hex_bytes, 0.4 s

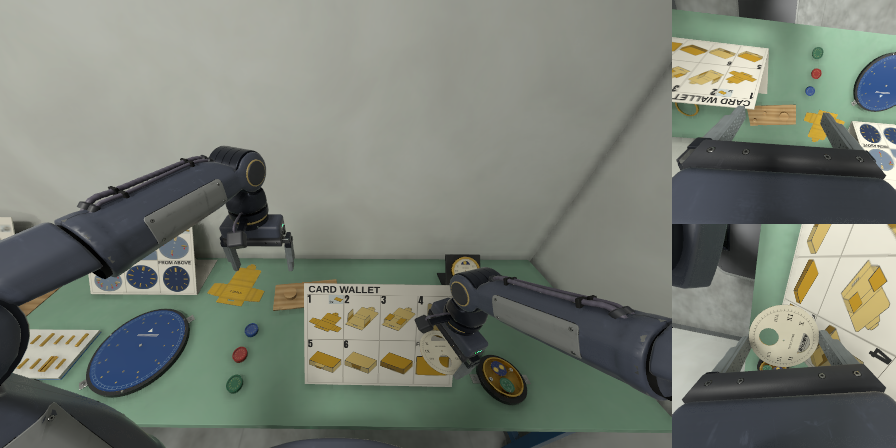R 250 559 258, 0 100 0, -31 0 95, 99. L -161 378 357, 0 100 0, -100 0 0, 110. Base. Camera 1621, 0 60 80, 100 0 0

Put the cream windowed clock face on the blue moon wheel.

7F47FA80380080080031D8027F07FD80080080000080121E7FE
